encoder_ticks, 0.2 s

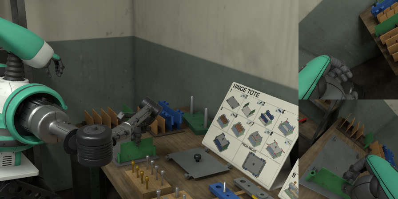R joints 73 86 -63 118 120 -60 -52, 427 -243 77, 6 10 -99, 27 96 11, 0, tips 15 40 124, 24 51 125, 7 52 125, -10 43 56, -22 41 51. L joints 73 118 -38 129 107 -67 18, 373 388 232, 0 0 -100, -100 4 0, 31, tips 15 -24 124, 21 -70 125, 4 -70 125, -12 -71 122, -28 -72 109. Torso joints 205. Base. Camera -307 -1300 664, 57 76 -31, 80 -60 0
2881,3031,1329,3389,3418,1370,1456,0,15,40,124,24,51,125,7,52,125,-10,43,56,-22,41,51,2884,3393,1611,3510,3263,1281,2248,31,15,-24,124,21,-70,125,4,-70,125,-12,-71,122,-28,-72,109,205,0,0,2048

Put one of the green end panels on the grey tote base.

2872,3031,1324,3388,3415,1381,1447,0,18,56,118,22,44,122,6,45,120,-11,42,56,-21,41,52,2885,3394,1611,3510,3264,1281,2248,31,15,-23,124,21,-70,126,4,-70,125,-12,-70,122,-28,-72,109,205,0,0,2048
